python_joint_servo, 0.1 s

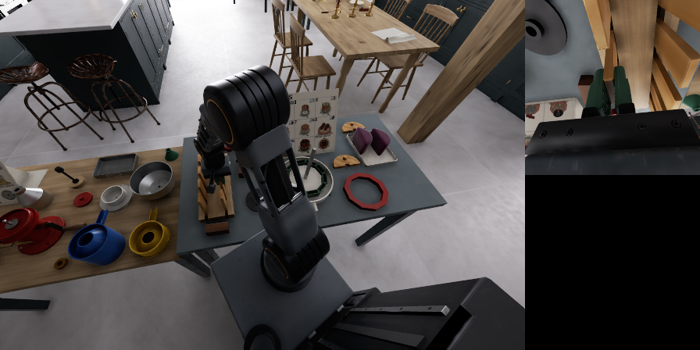R joints -5 23 122 0 35 28, 436 35 901, 0 0 -100, 38 92 0, 9. Torso joints 505. Base. Camera 1 127 1522, 48 -31 -82, -55 -84 0
arm.servo_j([-0.094, 0.396, 2.134, -0.001, 0.609, 0.489])
arm.gripper.move(0.009)
torso.move(0.505)
base.move(0.000, 0.000, 0.000)

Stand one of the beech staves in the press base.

arm.servo_j([-0.074, 0.309, 2.121, -0.001, 0.710, 0.460])
arm.gripper.move(0.000)
